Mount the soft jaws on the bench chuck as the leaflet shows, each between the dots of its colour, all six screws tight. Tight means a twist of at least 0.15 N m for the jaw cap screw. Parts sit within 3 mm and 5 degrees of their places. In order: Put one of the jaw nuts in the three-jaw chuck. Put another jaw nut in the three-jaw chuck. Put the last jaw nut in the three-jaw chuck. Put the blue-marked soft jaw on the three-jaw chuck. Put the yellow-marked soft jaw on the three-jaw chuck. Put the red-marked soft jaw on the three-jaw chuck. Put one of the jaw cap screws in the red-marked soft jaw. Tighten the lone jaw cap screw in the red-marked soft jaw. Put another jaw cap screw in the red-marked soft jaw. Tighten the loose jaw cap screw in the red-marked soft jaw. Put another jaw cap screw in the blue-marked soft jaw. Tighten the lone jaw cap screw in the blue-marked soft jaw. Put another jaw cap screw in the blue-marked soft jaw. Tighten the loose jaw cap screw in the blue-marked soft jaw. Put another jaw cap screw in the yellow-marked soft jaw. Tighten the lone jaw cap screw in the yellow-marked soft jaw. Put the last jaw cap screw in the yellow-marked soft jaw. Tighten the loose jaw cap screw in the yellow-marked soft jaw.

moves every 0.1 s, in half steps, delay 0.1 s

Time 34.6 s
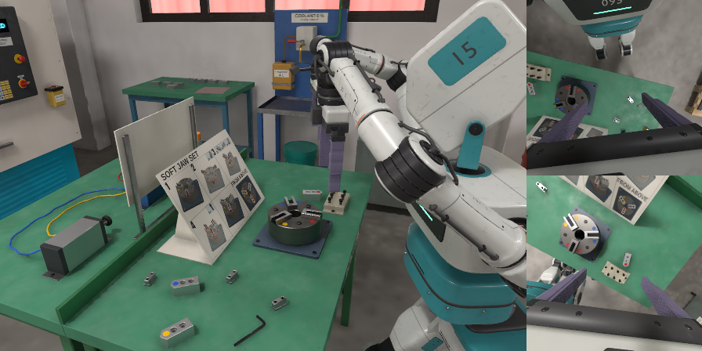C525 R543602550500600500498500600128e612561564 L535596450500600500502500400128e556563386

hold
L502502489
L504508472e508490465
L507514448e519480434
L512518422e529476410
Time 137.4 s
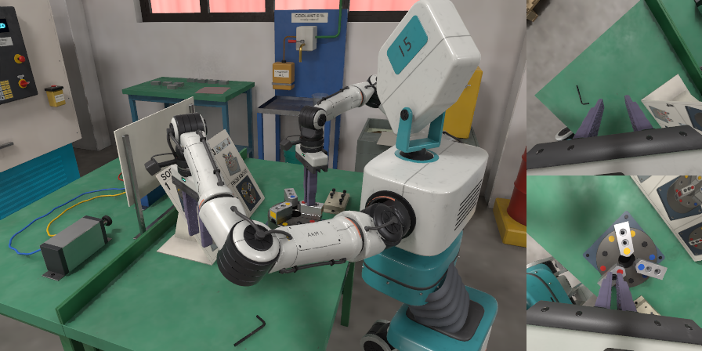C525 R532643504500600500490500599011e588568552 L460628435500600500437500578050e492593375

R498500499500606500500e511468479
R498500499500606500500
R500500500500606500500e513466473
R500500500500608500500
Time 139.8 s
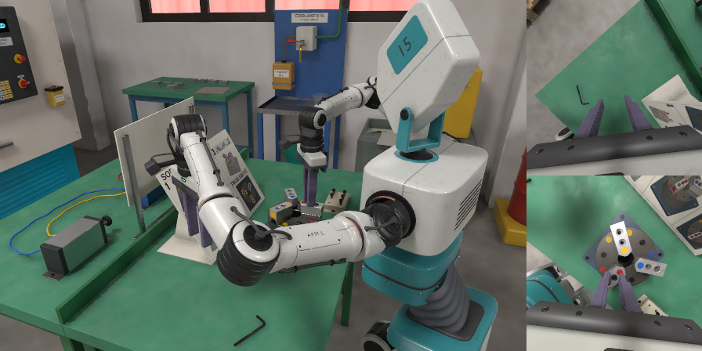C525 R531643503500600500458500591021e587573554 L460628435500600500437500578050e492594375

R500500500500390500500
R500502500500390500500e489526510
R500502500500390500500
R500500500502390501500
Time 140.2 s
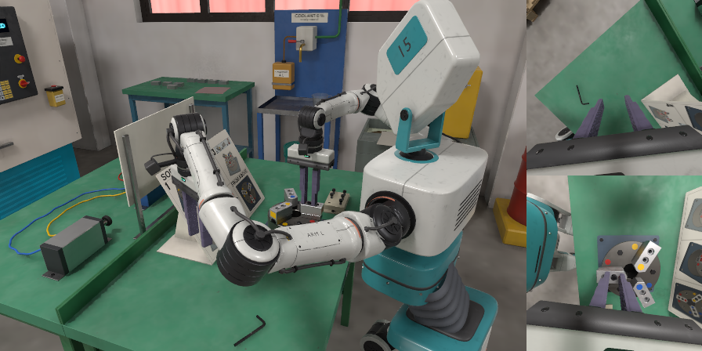C525 R531643504500600500408500540021e585578556 L460628435500600500437500578050e492593375

R500500500500390500500e491524506
R500502500500390500500
R500500500500390500500
R501500498500390500500e493522503
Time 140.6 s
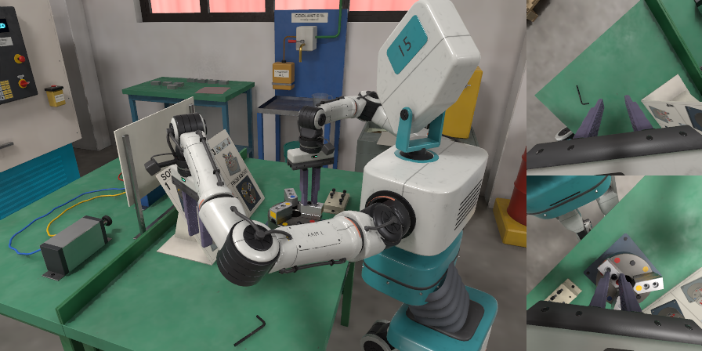C525 R531643504500600500409500459021e583583558 L460628435500600500437500578050e492593375

R500500500500390500500
R500500500500390500500e493520503
R500500500499390502500
R500502500500394500500
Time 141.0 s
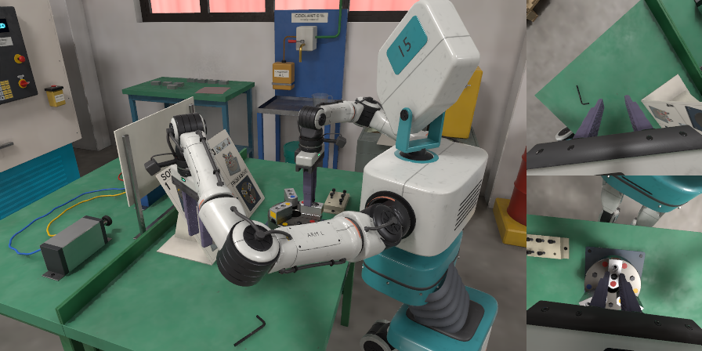C525 R531643504500600500480500402021e581590559 L460628435500600500437500578050e492593375

R500500500500410500500e496512500
R500500500500432500500
R500500500500464500500
R500500500500488500500
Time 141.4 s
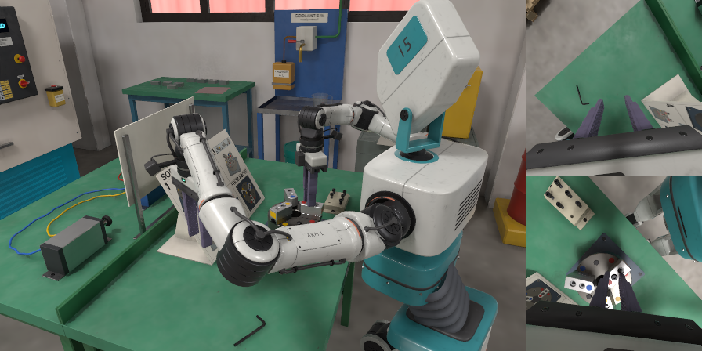C525 R531643504500600500529500404022e580592559 L460628435500600500437500578050e492594375

hold
R500500500500500500478
hold
hold
hold
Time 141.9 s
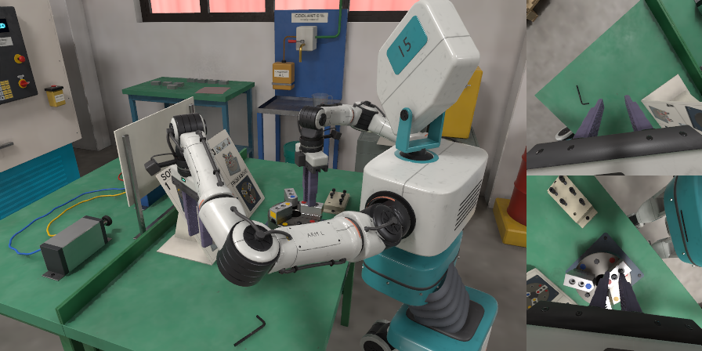C525 R531643504500600500531500405012e580592559 L460628435500600500437500578050e492593375

hold
hold
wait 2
R500500500500544500500
R500500500500586500500
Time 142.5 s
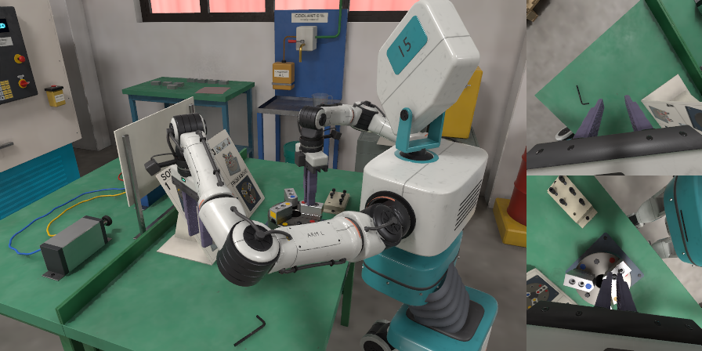C525 R531643504500600500527500404010e580592559 L460628435500600500437500578050e492593375

R500500500500600500500e507480500
R500500500500600500500
R500500500500602500500e507478497
R500500500500602500500
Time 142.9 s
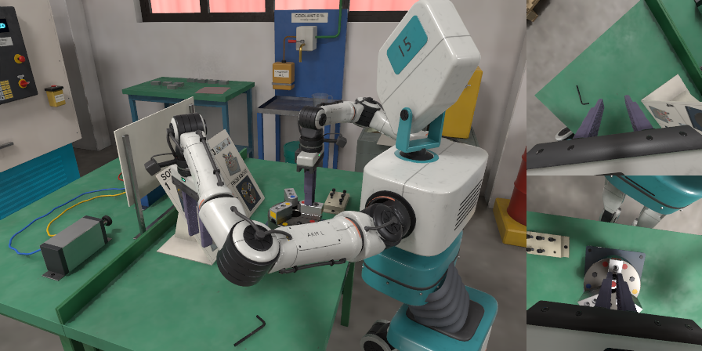C525 R531643504500600500454500411010e581589559 L460628435500600500437500578050e492593375

R500500500500602500500e508476495
R500500500500602500500
R500500500500602500500
R500500500500600500500e508476495
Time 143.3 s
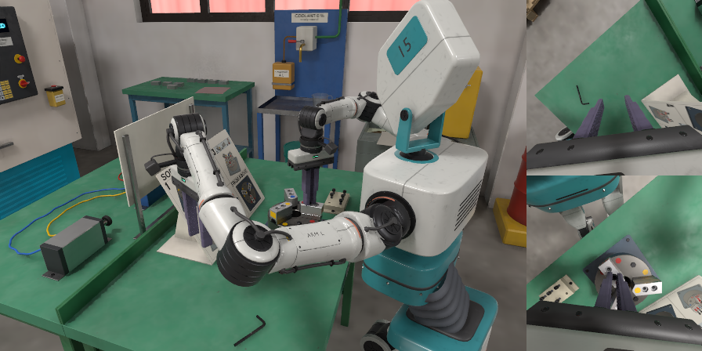C525 R531643504500600500402500478010e583583558 L460628435500600500437500578050e492594375

R500500500500600500500
R500500500500602500500e508474491
R500500500500602500500
R500500500500602500500e509472489
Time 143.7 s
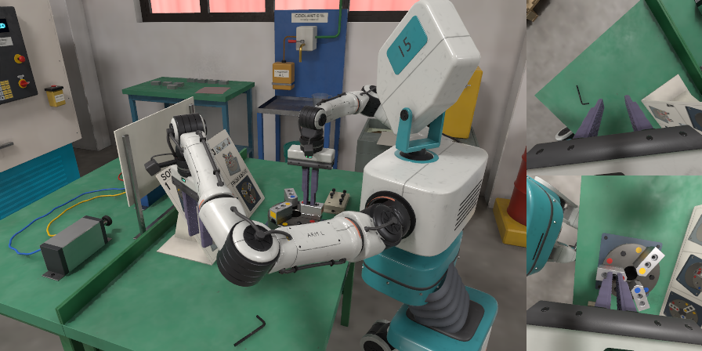C525 R531643504500600500410500543010e585579557 L460628435500600500437500578050e492594375

R500500500500602500500
R500500500500602500500
R500500500500600500500e509470487
R500500500500600500500
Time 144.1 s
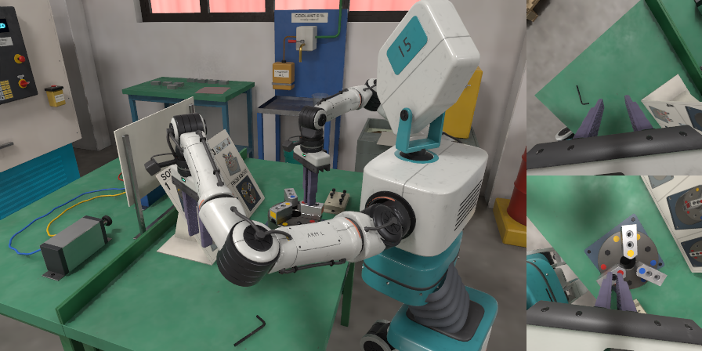C525 R531643504500600500465500594010e587573555 L460628435500600500437500578050e492594375

R500500500500602500500e511470483
R500500500500602500500
R500500500500602500500e511468479
R500500500500602500500
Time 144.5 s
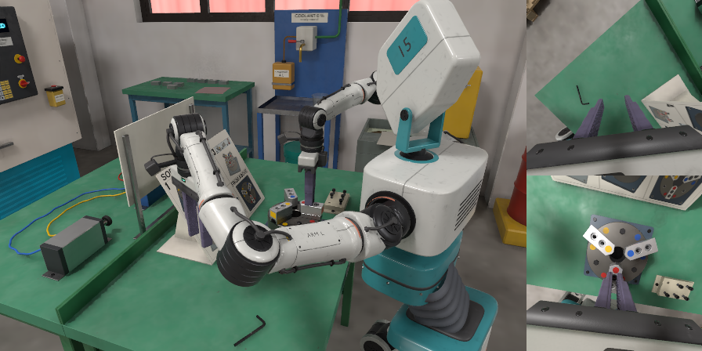C525 R531643504500600500540500592010e589567551 L460628435500600500437500578050e492594375

R500500500500600500500e511468476
R500500500500594500515
R500500500500560500511
R500500500500522500500
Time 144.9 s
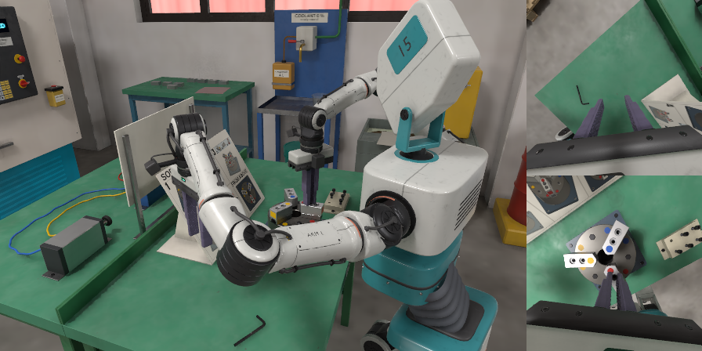C525 R531643504500600500590500544012e591560546 L460628435500600500437500578050e492593375

R499502502500504500500
R500500500500498500500
R500502500500488500500
R500502500500476500500
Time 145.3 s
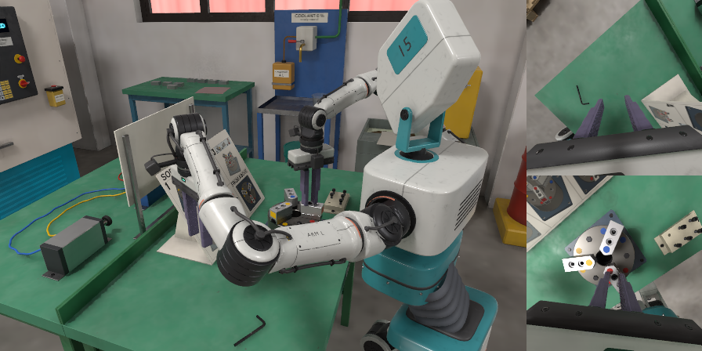C525 R531643503500600500590500544022e592560546 L460628435500600500437500578050e492593375

R499504502500470500500
R500506500500470500500e497508505
R500506500500470500500
R500508500500472500500
